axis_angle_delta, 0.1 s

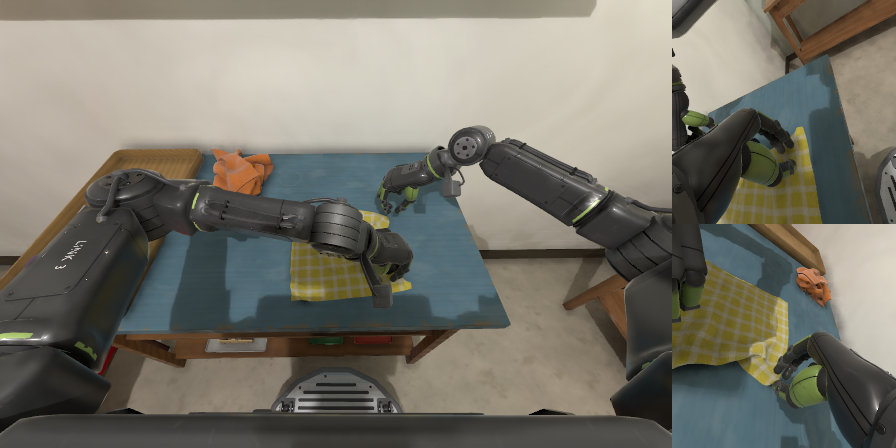R 514 -144 828, 0 0 -100, 35 94 0, 6, tips 15 37 124, 24 58 125, 6 58 124, -10 40 65, -21 39 59. L 333 -102 822, 0 0 -100, -40 91 0, 13, tips 15 -33 124, 24 -61 126, 7 -61 125, -10 -40 66, -21 -39 59. Base. Head 0 51. Camera 98 -2 1290, 62 0 -78, 0 -100 0

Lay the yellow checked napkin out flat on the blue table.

right position: 0.5 0.7 -1.0; rotation: 0.00 -0.91 -0.42 0.2; gripper: 1.0; thumb: -0.1 -0.3 0.1; index: 0.0 0.1 0.1; middle: 0.0 0.1 0.1; ring: 0.0 0.0 0.1; little: 0.0 0.0 0.0
left position: 0.0 -0.9 -0.7; rotation: -0.12 0.30 -0.95 0.7; thumb: 0.0 0.0 0.0; index: 0.0 0.0 0.0; middle: 0.0 0.0 0.0; ring: 0.0 0.0 0.0; little: 0.0 0.0 0.0
base: 0.0 0.0 0.0
head: 0.0 -0.1
